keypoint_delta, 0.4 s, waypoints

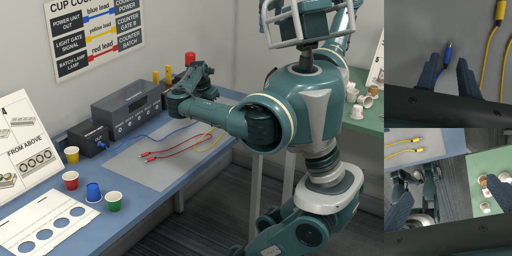R 291 586 1846, 0 100 0, 58 0 82, 110. L 55 903 1763, 21 95 25, 76 0 -65, 28. Base. Camera 940, -1 49 87, 100 2 0

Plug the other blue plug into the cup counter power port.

L504522505 B500500500
